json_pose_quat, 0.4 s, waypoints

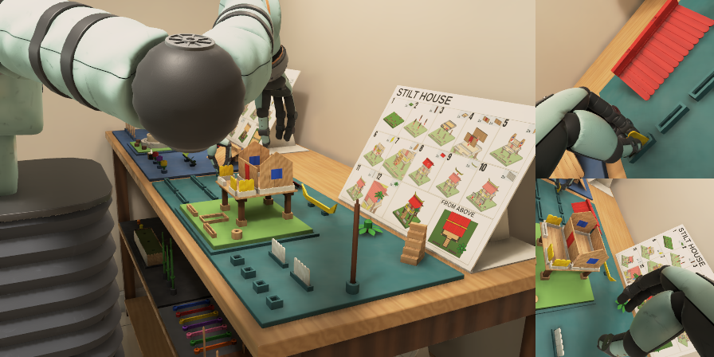R 410 -191 228, 1 1 -100, 80 60 1, 40, tips 13 13 104, 18 66 105, 3 65 106. L 497 327 35, 5 0 -100, -100 1 -5, 0, tips 13 -33 104, 18 -44 105, 3 -44 105. Base. Camera 77 -902 388, 40 87 -28, 91 -41 0
{"right": {"position": [0.410, -0.191, 0.228], "rotation": [0.002, 0.445, 0.896, 0.004], "gripper": 0.040, "thumb": [0.013, 0.013, 0.104], "index": [0.018, 0.066, 0.105], "middle": [0.003, 0.065, 0.106]}, "left": {"position": [0.497, 0.327, 0.035], "rotation": [0.019, -0.702, 0.712, -0.018], "gripper": 0.000, "thumb": [0.013, -0.033, 0.104], "index": [0.018, -0.044, 0.105], "middle": [0.003, -0.044, 0.105]}, "base": [0.000, 0.000, 0.000]}

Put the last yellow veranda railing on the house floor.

{"right": {"thumb": [0.013, 0.012, 0.104], "index": [0.018, 0.065, 0.105]}, "left": {"position": [0.496, 0.326, 0.042], "thumb": [0.014, -0.041, 0.102], "index": [0.017, -0.040, 0.103], "middle": [0.003, -0.040, 0.104]}}
